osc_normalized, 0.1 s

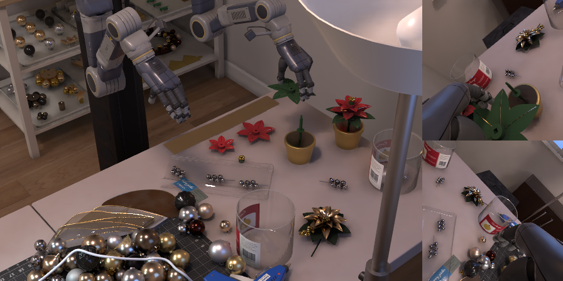R 375 -258 271, 0 0 -100, 100 0 0, 96, tips 15 -12 123, 21 106 124, 4 106 125, -13 107 122, -28 104 102. L 506 123 178, 3 -1 -100, -97 23 -3, 87, tips 15 4 125, 23 -97 126, 7 -98 125, -10 -43 56, -22 -42 51. Base. Camera 1375 -1289 1234, -51 61 -60, 78 62 -3

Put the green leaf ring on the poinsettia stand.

[0.000, 0.000, 0.000, 0.000, 0.000, 0.000, -1.00, 0.000, 0.000, 0.000, 0.000, 0.000, 0.000, 0.000, 0.000, 0.000, 0.000, 0.000, 0.000, 0.000, 0.000, 0.000, 0.033, -0.030, 0.000, 0.000, 0.000, 0.000, -0.50, 0.000, 0.000, 0.000, 0.000, 0.000, 0.000, 0.000, 0.000, 0.000, 0.000, 0.000, 0.000, 0.000, 0.000, 0.000, 0.000, 0.000, 0.000]
